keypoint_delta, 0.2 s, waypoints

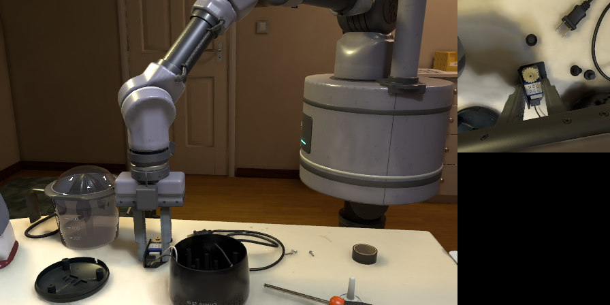R -129 370 657, 0 100 0, 100 0 0, 29. Camera 1127, 0 27 96, 100 -1 0

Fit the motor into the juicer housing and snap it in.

R501469499529500499470500501
